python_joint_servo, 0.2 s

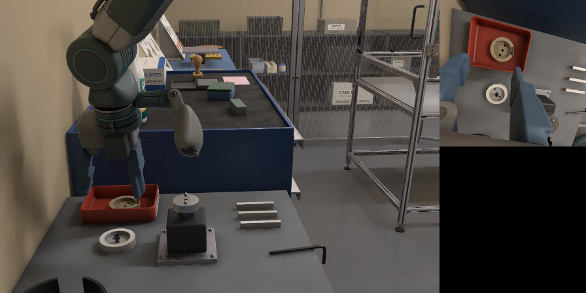R joints 21 49 84 -25 42 -102, 624 -308 70, 0 -30 -95, -99 -15 4, 74. Torso joints 228. Camera 354 342 392, 17 -92 -34, -98 -18 0
arm.servo_j([0.374, 0.863, 1.467, -0.432, 0.737, -1.788])
arm.gripper.move(0.074)
torso.move(0.228)

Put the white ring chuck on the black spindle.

arm.servo_j([0.363, 0.873, 1.457, -0.164, 0.851, -1.682])
